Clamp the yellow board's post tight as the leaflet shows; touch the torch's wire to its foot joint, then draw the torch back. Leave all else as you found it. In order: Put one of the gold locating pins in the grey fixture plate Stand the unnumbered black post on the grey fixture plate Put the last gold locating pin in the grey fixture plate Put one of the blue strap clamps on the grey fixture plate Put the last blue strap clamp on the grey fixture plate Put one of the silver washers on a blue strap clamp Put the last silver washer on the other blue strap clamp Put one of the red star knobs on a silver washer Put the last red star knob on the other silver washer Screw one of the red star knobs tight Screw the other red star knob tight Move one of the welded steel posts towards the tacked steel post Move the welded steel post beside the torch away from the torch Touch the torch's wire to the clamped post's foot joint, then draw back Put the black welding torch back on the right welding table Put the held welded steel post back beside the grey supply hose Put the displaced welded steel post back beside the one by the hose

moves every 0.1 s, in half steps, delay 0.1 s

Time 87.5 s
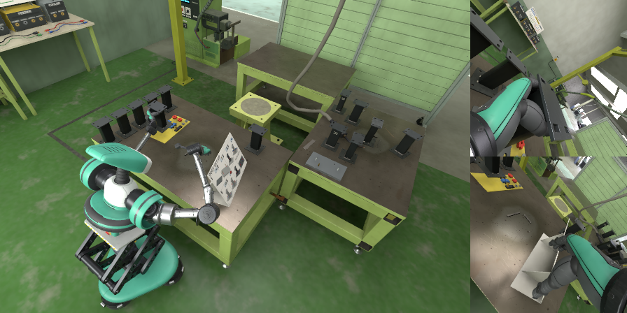C546 R464769501500600499525500597096t515488623i521606624m504606625r487607622l472604602e483769412 L371781645556483581583499444068t507496624i519413625m503411626r487411622l472396602e325832533

L510404404503556499500e395484506
L511404402503556499500e392466511
L512408403502556501500e392450514
L514408404502554501500e394436515
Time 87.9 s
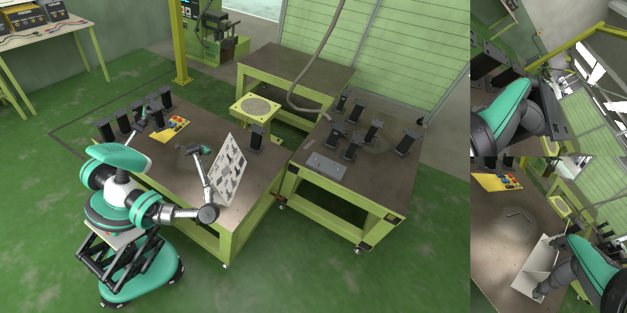C546 R464769501500600499525500597096t515488623i521606624m504606625r487607622l472604602e483769412 L375765627581483555556499417068t506496624i519413625m503411626r487410622l472396602e306829533

L513408406503554499500e400426514
L514408404503554499500
L512408403503556499500
L513408401503556499500
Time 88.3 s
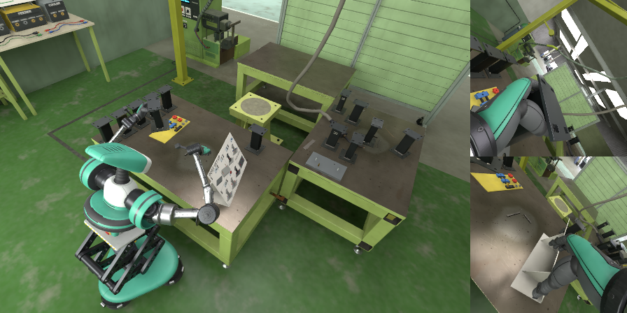C546 R464769501500600499525501597096t515488623i521606624m504606625r487607622l472604602e483769412 L379750607596483522522499402068t506496624i519413625m503411626r487410622l472396602e287816536

L514408404503554499500
L513410406501554498500
L511410409501554498500
L509412413501552498500
